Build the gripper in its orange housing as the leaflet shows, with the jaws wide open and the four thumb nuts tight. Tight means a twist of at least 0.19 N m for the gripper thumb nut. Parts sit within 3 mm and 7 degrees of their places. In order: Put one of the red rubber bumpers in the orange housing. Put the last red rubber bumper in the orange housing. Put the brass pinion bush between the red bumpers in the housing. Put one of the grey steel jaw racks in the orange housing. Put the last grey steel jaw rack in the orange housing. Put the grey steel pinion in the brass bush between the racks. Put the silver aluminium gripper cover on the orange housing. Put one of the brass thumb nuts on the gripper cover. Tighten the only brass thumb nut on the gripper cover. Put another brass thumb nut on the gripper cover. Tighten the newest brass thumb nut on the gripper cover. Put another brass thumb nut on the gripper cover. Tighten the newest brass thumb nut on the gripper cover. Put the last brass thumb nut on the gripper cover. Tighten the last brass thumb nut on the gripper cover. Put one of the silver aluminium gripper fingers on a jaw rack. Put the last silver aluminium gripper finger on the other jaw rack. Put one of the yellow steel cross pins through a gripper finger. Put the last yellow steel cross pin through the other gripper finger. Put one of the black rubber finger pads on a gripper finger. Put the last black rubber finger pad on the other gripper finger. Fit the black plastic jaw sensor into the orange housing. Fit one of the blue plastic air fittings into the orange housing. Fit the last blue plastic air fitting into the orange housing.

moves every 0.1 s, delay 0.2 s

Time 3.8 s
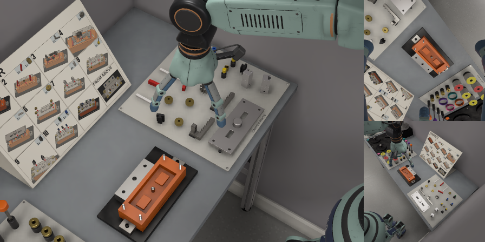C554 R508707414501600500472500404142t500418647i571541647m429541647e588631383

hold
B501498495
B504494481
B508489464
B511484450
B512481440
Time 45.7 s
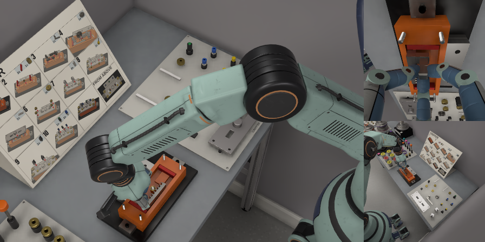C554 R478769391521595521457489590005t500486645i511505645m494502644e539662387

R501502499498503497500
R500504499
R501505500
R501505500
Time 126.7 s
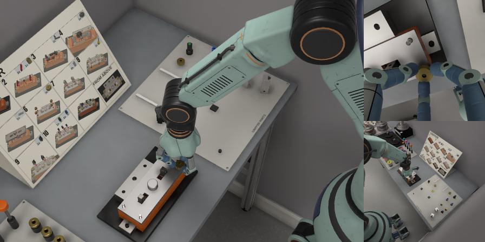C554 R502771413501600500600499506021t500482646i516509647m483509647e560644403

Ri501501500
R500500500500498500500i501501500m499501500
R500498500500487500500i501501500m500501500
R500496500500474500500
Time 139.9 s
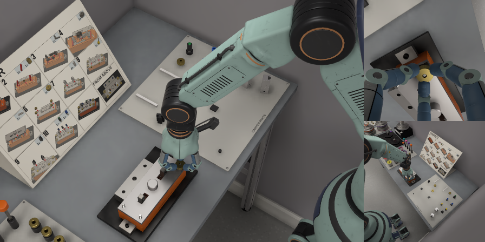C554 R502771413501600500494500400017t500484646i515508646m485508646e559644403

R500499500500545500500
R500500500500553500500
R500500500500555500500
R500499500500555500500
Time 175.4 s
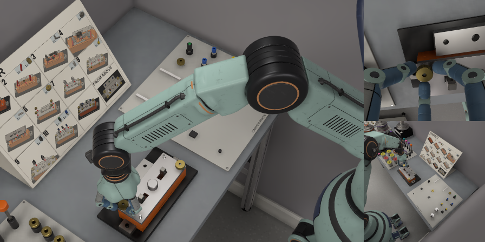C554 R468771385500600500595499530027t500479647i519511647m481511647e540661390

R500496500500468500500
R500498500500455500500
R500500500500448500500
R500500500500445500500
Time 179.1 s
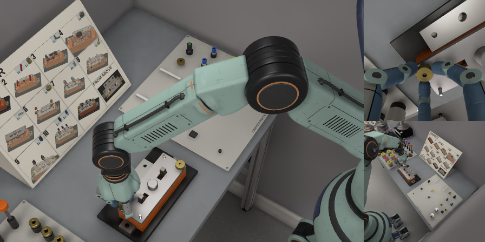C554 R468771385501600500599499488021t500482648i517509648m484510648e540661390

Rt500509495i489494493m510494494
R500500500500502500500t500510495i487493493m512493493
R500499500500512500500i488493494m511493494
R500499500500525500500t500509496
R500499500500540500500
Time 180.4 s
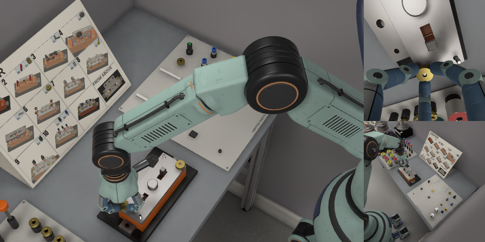C554 R468771385501600500485500401019t500483646i516508647m485509646e540661390

R500500499500556500500
R500500500500556500500
R500499500499555500500
R500499500500555501500
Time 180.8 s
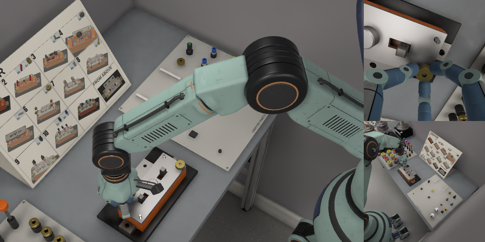C554 R468771385501600500416501445019t500482647i516508647m485509646e540661390

R500500500500556500500
R500500499500556500500
R499499500500555500500
R499499500500555501500
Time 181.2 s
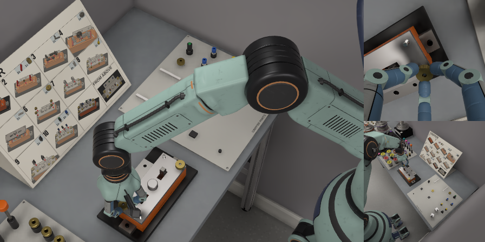C554 R468771385501600500403501525019t500483647i516508647m485509646e540661390

R500500500500555501500
R500500500500555500500
R499499500500555500500
R499500500500555500500
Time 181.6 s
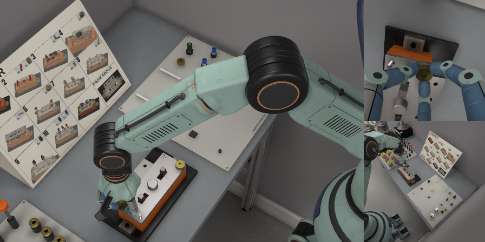C554 R468771385500600500453500588019t500482647i516508647m485509646e540661390

R500500500500555501500
R500500500500556501500
R500500500500555500500
R499500500500555500500
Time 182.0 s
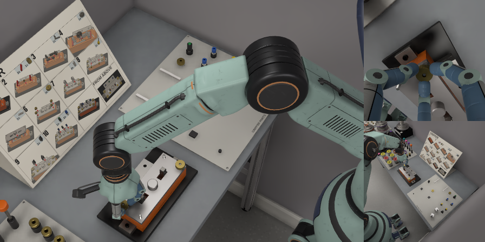C554 R468771385500600501533499594019t500482647i515508647m485509646e540660390

R499500500500553500500
R500499500500544500500
R500500500500534500500
R500500500500519500500
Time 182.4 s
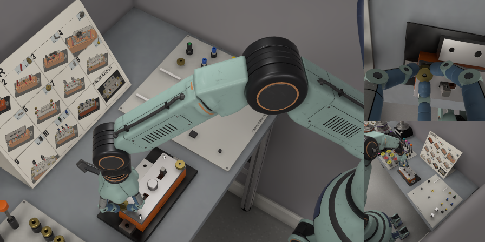C554 R468771385501600501589499545019t500483646i515508647m485509646e540661390

hold
hold
hold
Rt500505498i494497497m505496497
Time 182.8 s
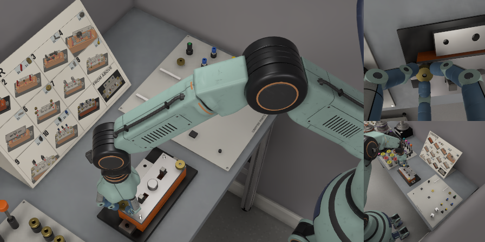C554 R468771385501600501596499529021t500482647i516509647m484510647e540661390

Rt500501500i499500500m501500500
Rt500498500i502501500m498501500
Rt500496500i503502500m497502500
R500500500
hold
Rm499500500
hold
R500499500500493500500
R500496500500481500500
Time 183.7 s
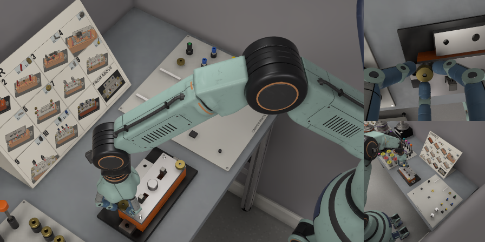C554 R468771385501600501596499529028t500478647i519511647m481511647e540661390

R500496500500467500500
R500498500500455500500
R500499500500448500500
R500500500500445500500
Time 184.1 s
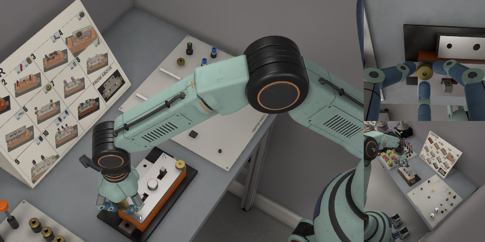C554 R468770385500600501579499561028t500478647i519511647m481511647e540660390

R500500500500445500500
R500500500500445500500
R500500500500445500500
R500500500500445500500
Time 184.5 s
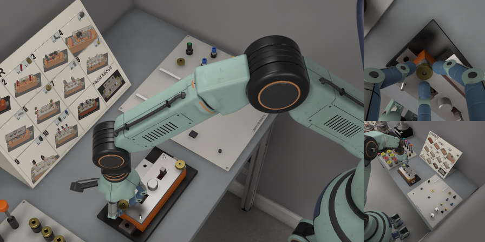C554 R468770385500600501509499600028t500478647i519511647m481511647e541660390

R500500500500444500500
R500500500500444500500
R500500500500445500500
R500500500500445499500
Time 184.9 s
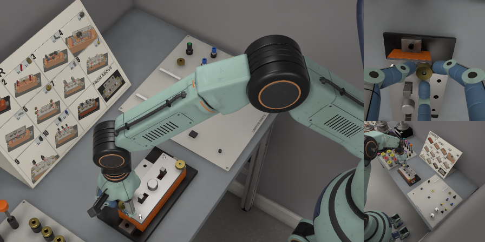C554 R468770385500600500432500574028t500478647i519511647m481511647e541660390

R500500500500445499500
R500500500500445500500
R500500500500445500500
R500500500500445500500
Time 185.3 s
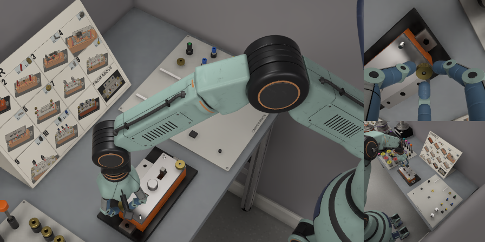C554 R468770385501600500400501500028t500478647i519511647m481511647e540660390

R500500500500444500500
R500500500500444500500
R500501500500451500500
R500504500500460500500
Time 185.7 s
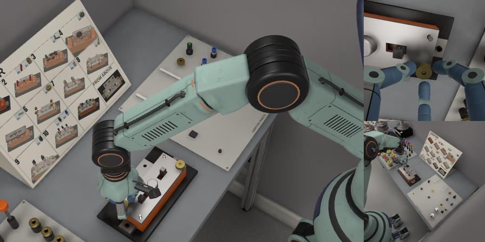C554 R468770385501600500433500426028t500478647i519511647m481511647e540660390

R500504500500474500500
R500502500500489500500
hold
hold
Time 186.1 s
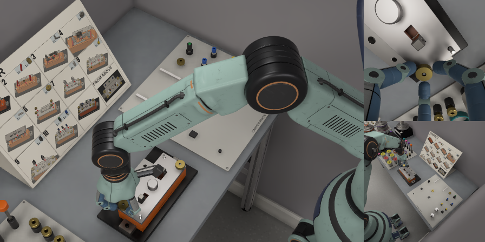C554 R468771385501600500476500403028t500478647i519511647m481511647e540661390

R500500500500500500500t500505500i495497500m504497500
hold
Rt500505500i495497500m504497500
Rt500500499i499499499m502499500
Rt500511495i486492492m513493493
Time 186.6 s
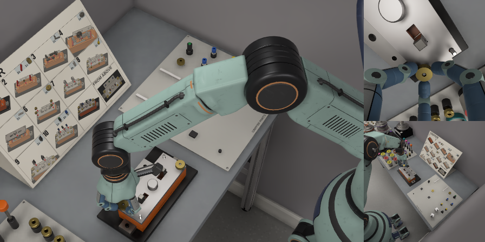C554 R468771385501600500478500403021t500481647i516509648m484509647e540661390

Rt500521488i474485482m525486483
R500500500500502500500t500529483i466481473m532482474
R500500500500513500500t500522488i473484481m525486482
R500500500500526500500t500519490i476486484m522487485
R500499500500540500500
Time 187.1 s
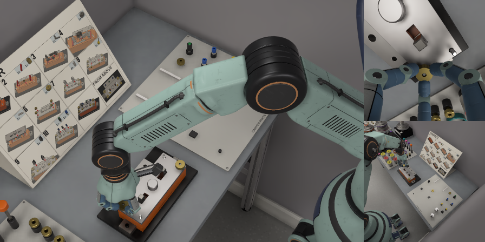C554 R468771385501600500474500403017t500483646i515508646m486508646e540661390

R500499500500550500500
R500500500500555500500t500521489i474486482m523485484
R500500500500555500500t500523487i471484479m526484481
R500500500500556500500t500525485i469482476m529482478
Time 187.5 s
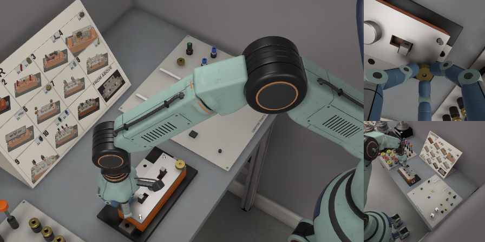C554 R468771385501600500422500438018t500483646i515508646m486509646e540661390

R500500500500556500500t500526484i468481474m530482476
R500499499500556500500
R500499499500556500500
R500500500500556500500
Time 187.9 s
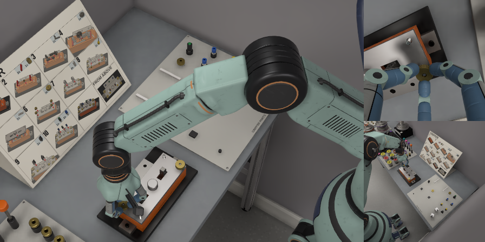C554 R468771385501600500401501516017t500483646i515508646m486508646e540661390

R500499500500557500500
R499499500500556500500
R499500500500554500500
R500499500500545500500
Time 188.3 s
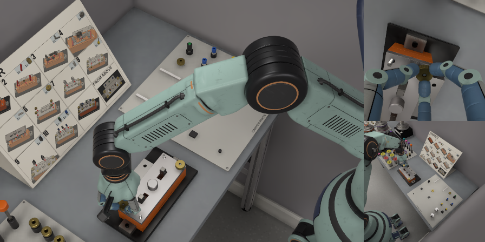C554 R468771385501600500447500585017t500483646i515508646m486509646e540661390

R500499500500536500500
R499500500500528500500t500524486i469484478m527481479
R499499500500524501500t500520489i473488483m521483484
R499499500500521501500t500523488i470487480m524480481
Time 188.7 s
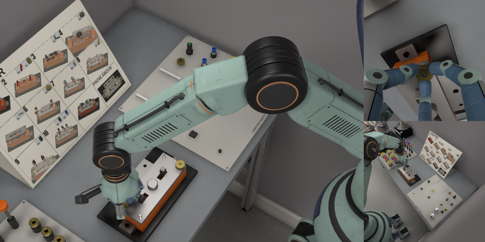C554 R468771385501600500507500600017t500483646i516507646m487510645e540661390

R499500500500517500500t500525486i467485476m526479478
R499500500500511500500t500526484i465485474m528478476
R499499500500506500500m527477476
R499499500500505500500
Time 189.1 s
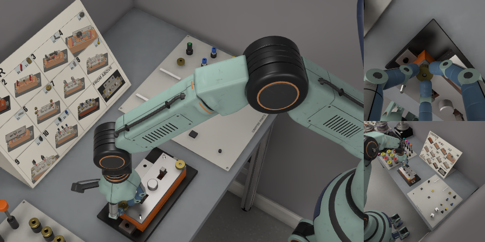C554 R468771385500600500534500594018t500483646i516507646m487510645e540661390

R499500500500504500500
R499499500500504500500
R499499500500504500500
R499500500500504500500i464486474m527476476
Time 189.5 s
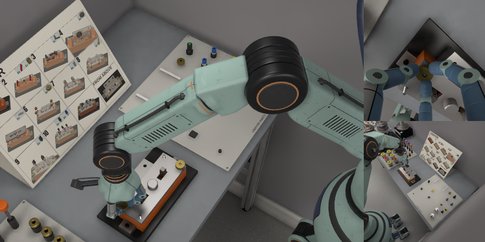C554 R468771385500600500540500592017t500483646i516507646m487510645e540661390

R499499500500503500500
R499499500500503500500
R499500500500503500500
R499499500500504500500t501526485i464487474m526475476
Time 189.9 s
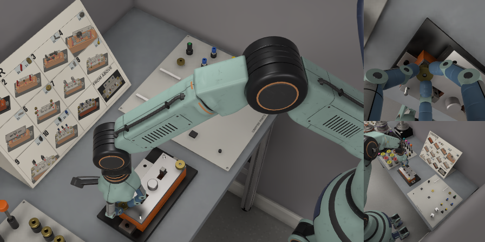C554 R468771385501600500545500589017t500483646i516507646m487510646e540661390

R499499500500504500500
R499500500500503500500
R499499500500503500500
R499499500500503500500
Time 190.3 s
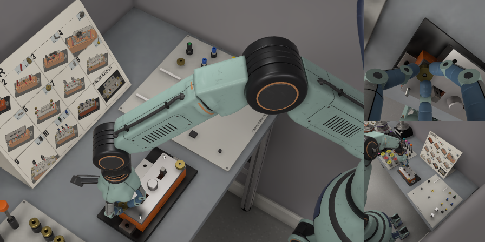C554 R468771385501600500550499587017t500484646i515507646m487510646e540661390

R499500500500503500500
R499499500500503500500
R499499500500503500500t501526485i464487474m526474476
R499500500500503500500
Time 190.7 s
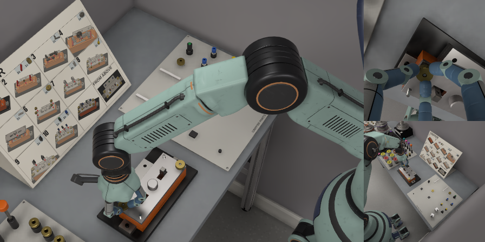C554 R468771385501600500553499585017t500483646i515507646m487510646e540661390

R499499500500503501500
R499499500500503500500
R499500500500503500500
R500500500500500500500
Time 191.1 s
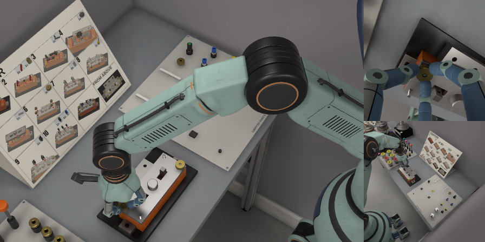C554 R468771385500600500556500583017t500483646i515507646m486509646e540661390

Rt501526485i463488474
hold
hold
Rt501526484m526474475
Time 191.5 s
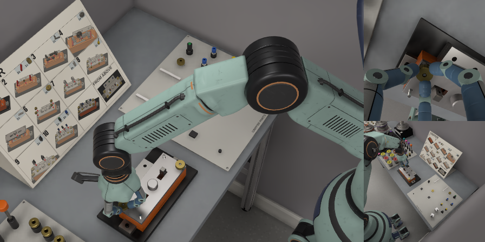C554 R468771385500600500556499583017t500483646i515508646m486509646e540661390

Rt501524486i467486476m526477477
Rt500511495i484494492m512489492
Rt500499500i500501500m500500501
Rt500497500i502502500m498501500
Rt500496500i503502500m496501500
hold
Rt500499500i501501500
